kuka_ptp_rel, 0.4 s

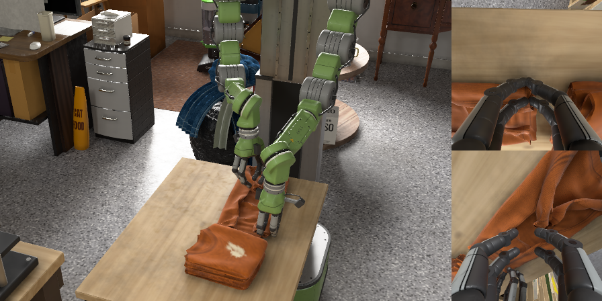R joints -28 -11 29 86 144 116 30, 433 2 77, 13 13 -98, -76 65 -1, 26, tips 18 -21 147, 18 21 147, -18 21 147, -18 -21 146. L joints -9 30 10 45 34 -100 -141, 594 104 24, 0 -5 -100, 100 0 0, 0, tips 19 3 147, 18 -6 148, -18 -4 145, -18 11 147. Torso joints 791. Base. Camera 1822 387 1024, -82 -28 -50, -33 94 1

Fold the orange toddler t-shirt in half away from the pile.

R: PTP_REL {A1 6.49, A2 6.16, A3 0.86, A4 -8.12, A5 -0.48, A6 2.56, A7 -18.37}
R: GRIP(26.3)
L: PTP_REL {A1 -0.01, A2 -0.09, A3 0.06, A4 0.09, A5 0.02, A6 -0.06, A7 0.04}
